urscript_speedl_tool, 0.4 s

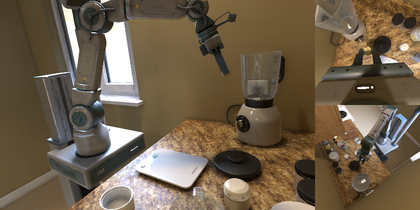R 227 89 678, 37 93 -7, -19 0 -98, 26. Camera 406, -3 27 96, 99 12 0

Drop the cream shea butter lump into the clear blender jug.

speedl(in_tool([0.196, -0.108, -0.075, 0.07, 0.07, -0.21]), a=5)
rq_move(195)
